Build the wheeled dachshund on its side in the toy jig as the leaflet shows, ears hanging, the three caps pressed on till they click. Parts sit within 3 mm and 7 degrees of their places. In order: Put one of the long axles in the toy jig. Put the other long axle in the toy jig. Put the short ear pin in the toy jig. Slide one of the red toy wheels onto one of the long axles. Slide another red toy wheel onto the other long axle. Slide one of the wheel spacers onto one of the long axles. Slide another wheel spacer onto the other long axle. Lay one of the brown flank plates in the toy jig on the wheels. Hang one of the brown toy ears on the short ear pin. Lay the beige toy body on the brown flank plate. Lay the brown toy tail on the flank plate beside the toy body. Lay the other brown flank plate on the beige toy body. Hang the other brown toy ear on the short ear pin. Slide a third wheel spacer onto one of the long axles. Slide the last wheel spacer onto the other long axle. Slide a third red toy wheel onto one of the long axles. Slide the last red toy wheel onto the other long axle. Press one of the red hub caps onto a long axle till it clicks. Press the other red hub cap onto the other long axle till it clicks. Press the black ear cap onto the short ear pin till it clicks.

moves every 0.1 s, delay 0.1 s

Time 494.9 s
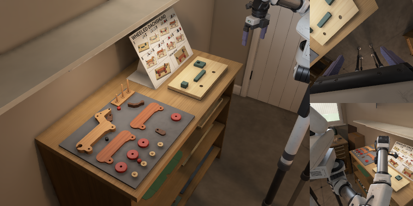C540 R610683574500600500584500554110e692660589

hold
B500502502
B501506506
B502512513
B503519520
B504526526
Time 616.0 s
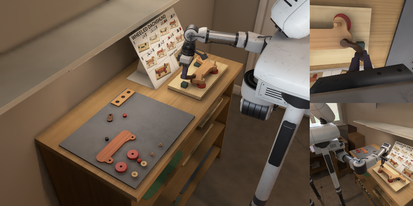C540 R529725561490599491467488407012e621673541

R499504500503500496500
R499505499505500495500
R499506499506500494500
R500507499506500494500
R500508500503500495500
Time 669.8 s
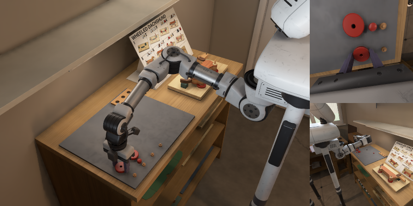C540 R459741434500600500583500445047e510665507

R500490500
R501485501
R506480508
R514478517
R523481531
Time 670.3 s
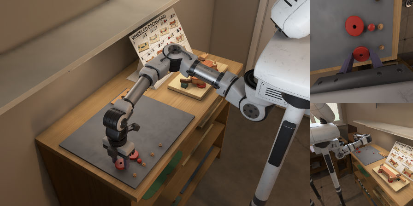C540 R460735435500600500583500445047e512662508

R531487542
R537489551
R539488554e552493545
R541488555
R541489554
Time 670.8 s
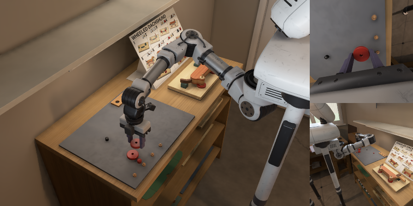C540 R476727456500600500583500445047e531656526

R541490556
R540490557
R540490558
R540490557
R540492555
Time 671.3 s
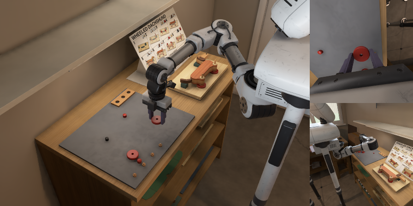C540 R496722484500600500583500445047e565654542

R540493554
R537493553
R536491554
R536489554
R539489554
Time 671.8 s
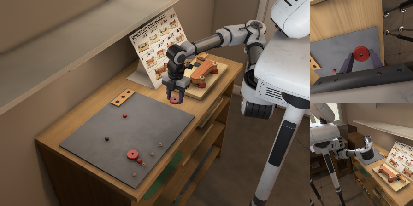C540 R516718511500600500583500445047e601657544

R540489554
R539490555
R539489556
R539489556
R536490553
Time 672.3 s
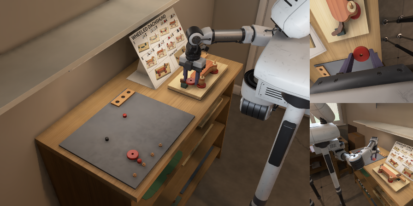C540 R538712541500600500583500445047e630661534

R531493548
R523499538
R517506527
R509512514
R503514504
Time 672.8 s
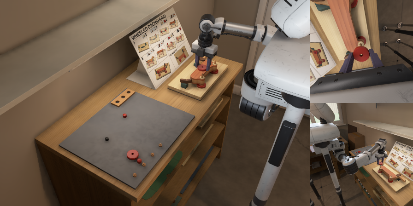C540 R552711561500600500583500445047e636664531

R499511500
R499507499
R499503499
hold
hold
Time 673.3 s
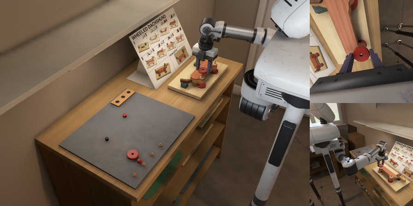C540 R552715561500600500583500445047e636666531

R500504499
R500508499
R500509500
R500507500
R500507500
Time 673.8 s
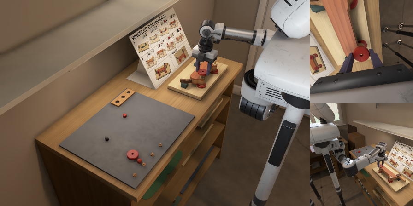C540 R552718561500600500583500445047e636667531

R500509500
R500510500
R500510500
R499508500
R499505499
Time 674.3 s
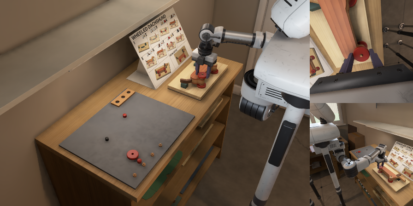C540 R551723561500600500583500445047e637670531

hold
R500500500
hold
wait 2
R500500500500500500514
R500500500500500500511
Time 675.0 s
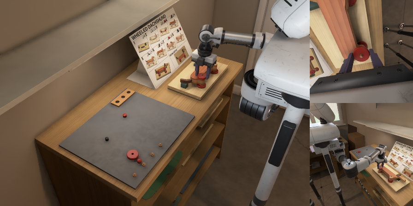C540 R551723560500600500583500445047e637670532

hold
hold
R500497500
R500492500
R498486496
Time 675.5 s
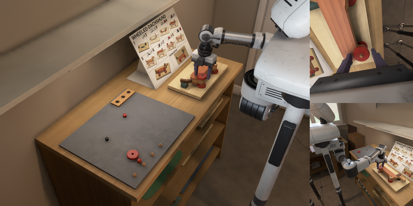C540 R551723560500600500583500445058e637670531

R493481490
R484482479500498500500
R475490466500496500500
R468499455500495500504
R464506449499493500500
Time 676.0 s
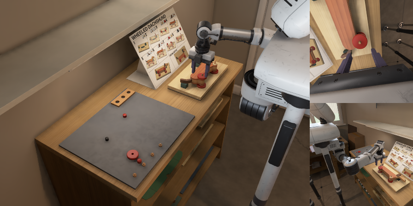C540 R545715553500600500585500447058e633665533

R462508447499492500500
R460507447500492500500
R460505447500492501500
R461505448500491501500
R462505448499491500500
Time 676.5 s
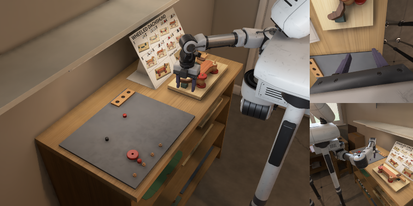C540 R524719524500600501592500460062e610662543

R463505447499492500500
R463506447499492500500
R463507447500492501500
R462506448500492501500
R461506448500492500500
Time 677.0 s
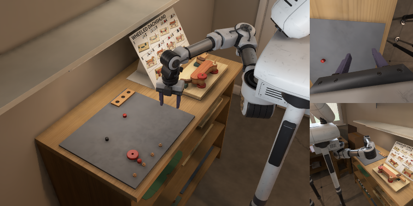C540 R505722497500600500596500473062e577660546

R461505449499491500500
R463505448499491501500
R464505447500492501500
R464507446500492501500
R465508448500493500500
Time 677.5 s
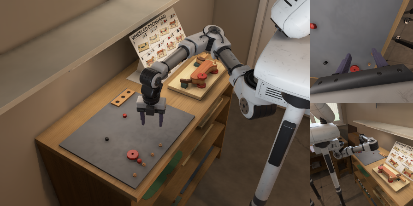C540 R485724471500600500599500488062e543659535

R467507453499495500500
R471507461
R478511471500499501500
R486515483
R493516493
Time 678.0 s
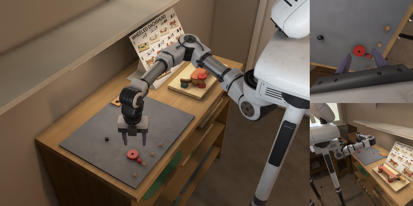C540 R472728452501600500600499494062e526662524

R498513498
R500508500
R500504500
hold
hold
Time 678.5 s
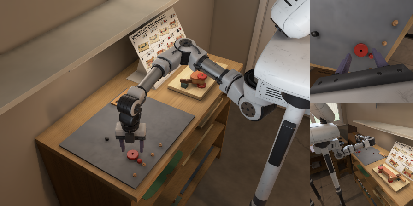C540 R470734450500600500600500494062e523664522

hold
R500503500
R499507499
R499511499
R499512500e498509500
R499512500e498510500
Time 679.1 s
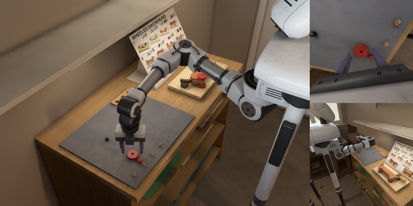C540 R470737450500600500600500494062e523666522

R500510500
R500508499
R501505500
hold
R500500500
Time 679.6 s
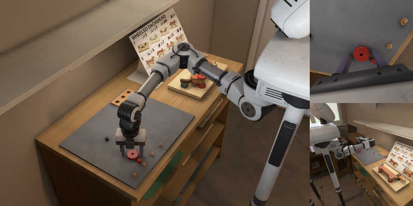C540 R470741450500600500600500494062e522669522

hold
R500500499500500500475
R500500500
hold
hold
hold
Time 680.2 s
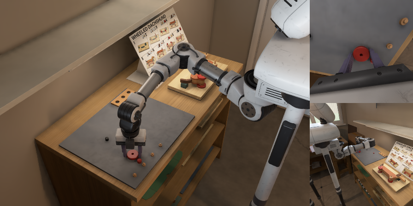C540 R470741450500600500600500494047e522669522

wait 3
R500498500
R500495500
R500490500
R500486501
R505481508
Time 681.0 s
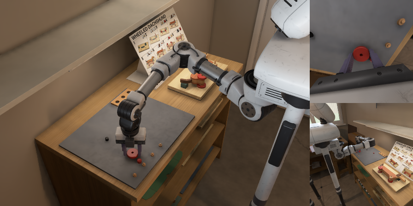C540 R470738450500600500600500494047e523667522

R513478518500501500500
R524480533500503500500
R532486546500504499500
R535489554500506499500
R535490557500506500500
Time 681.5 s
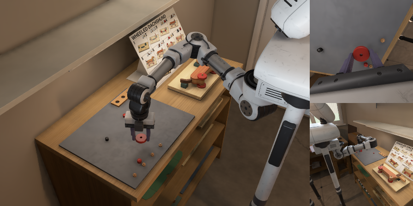C540 R480730464500600500600500490047e535662531

R537490558500507500500
R540490558500507499500
R542491557500507499500
R543492556500506499500
R543492556500506499500
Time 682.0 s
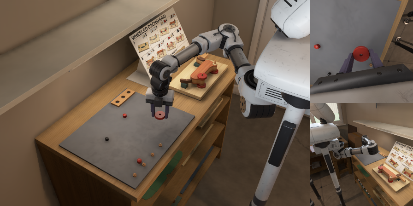C540 R500725493500600500598500478047e570660545

R542492556500507499500
R541492556501507500500
R539492556501507500500
R537492558500507500500
R537492559500507499500
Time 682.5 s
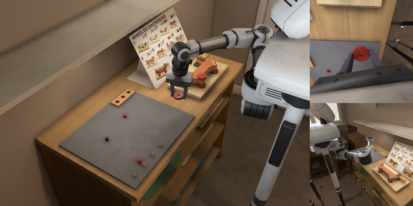C540 R523720524499600500594501466047e612662542

R538492558500506499500
R539491556501506499500
R540491555501507500500
R540492554501507500500
R540492554500507500500
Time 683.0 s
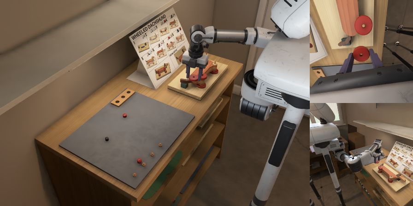C540 R543716552500600500589500455047e632664534

R540491554500507499500
R540491555501507499500
R540492556501506500500
R538493553501504500500
R535494548500503500500
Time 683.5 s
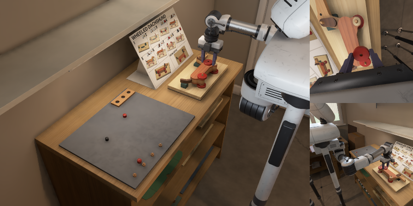C540 R562712577499600499584500446047e637664530

R527500538
R519506528
R509511515501500499500
R502512506
R500510501
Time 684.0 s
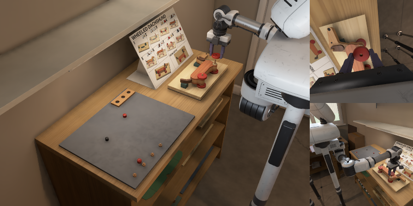C540 R572714592500600500583500445047e638666530

R500506501
hold
R500501500
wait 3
R498503499
R497506498
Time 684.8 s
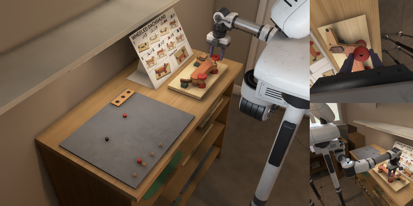C540 R573716592500600500583500445047e638668530

R497507498
R499507499
R500507500
R500509500
R500510500
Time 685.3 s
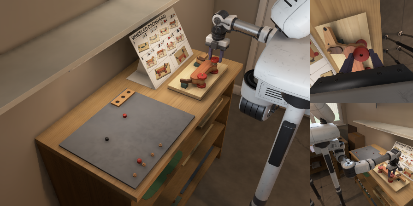C540 R572720591500600500583500445047e638669531

R500510500
R500507500
R500504500
hold
hold
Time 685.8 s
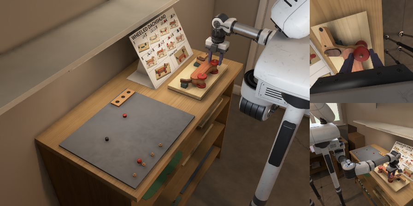C540 R572723591500600500583500445047e638671531

hold
R500500499500500500515
R500500500500500500511
R500500500
hold
hold
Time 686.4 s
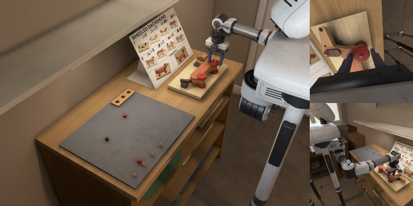C540 R572723591500600500583500445058e638671531

hold
R500497500
R500492500
R496485497
R490480492
R479482483
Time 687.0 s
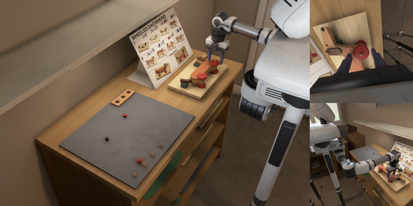C540 R571719591500600500583500445058e637668531

R468490474
R456498466500500500474
R449504461
R446507460
R446507460e470503517
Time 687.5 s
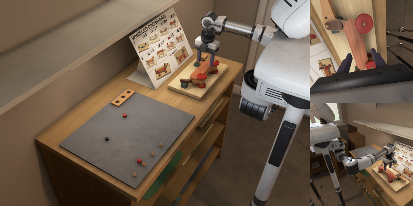C540 R554716578500600500583500445055e632666534

R446507462
R447506462
R447506461
R446505459
R445506457
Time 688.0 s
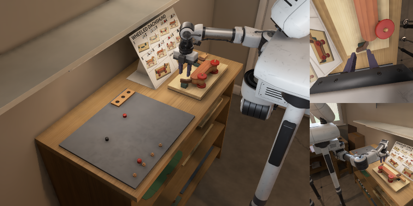C540 R526720558500600500583500445032e615666542

R446507457
R447507458
R447506460
R447506460
R447506459
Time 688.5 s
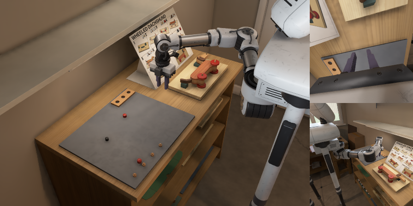C540 R499723537500600500583500445032e588665547

R446506459
R446506461
R448506464
R451505467
R459507471
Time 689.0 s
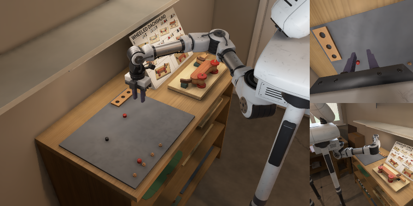C540 R472726518501600500583499445032e558666543

R469511477
R481515485
R492517494
R498515500
R500509502
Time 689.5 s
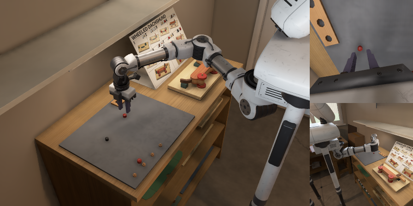C540 R458732508501600500583500445032e543669537

R500504501
hold
hold
hold
R499503500
R499507501
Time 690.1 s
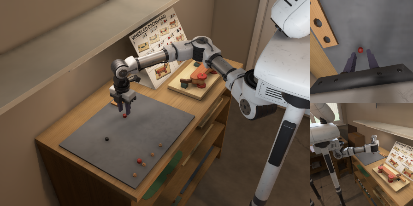C540 R458734508500600500583500445032e543671538

R499509501
R499509501
R499509501
R499510501
R499508500
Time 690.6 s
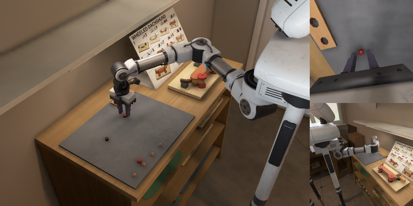C540 R457739509500600500583500445032e542673538

R500505500
R500502500
hold
R500500500500500500477
hold
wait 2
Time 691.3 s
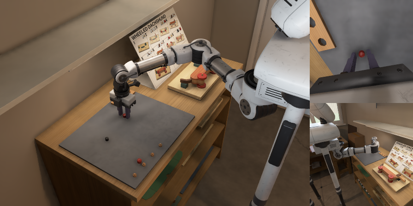C540 R457741509500600500583500445032e542674538

hold
hold
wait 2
R500498500
R500495500
R500490500
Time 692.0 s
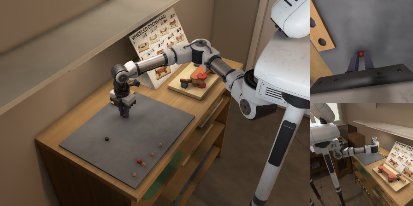C540 R457741509500600500583500445017e542674538

R501485501
R509479506
R520475512
R536476522
R548480529
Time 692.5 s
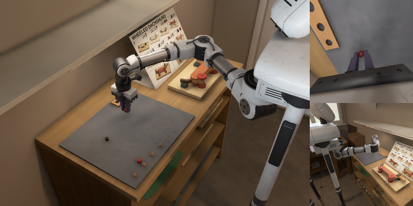C540 R461732511500600500583500445017e547669539

R556484534e559493518
R559486534e564496515
R561487534
R563486534
R563486534
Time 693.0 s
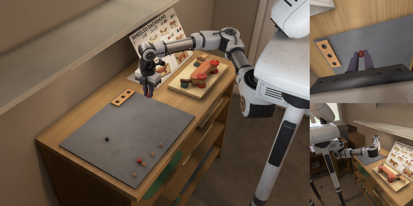C540 R491723528499600500583501445017e584664547

R562486534
R560486535
R559485535
R560484535
R561483535
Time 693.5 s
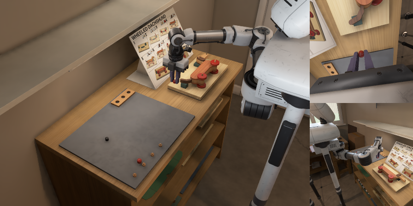C540 R522716545499600500583500445017e615663541

R559486532
R553490529
R541497522
R529504516
R516510509
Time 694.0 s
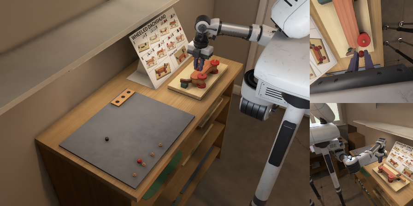C540 R548711559500600500583500445017e635664532

R508513504
R502511500
R500507499
hold
R500501500
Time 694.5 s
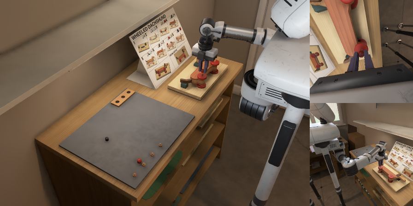C540 R551715560500600500583500445017e636666531

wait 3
R500502500
R500505500
R500507500
R500506501
R500506500
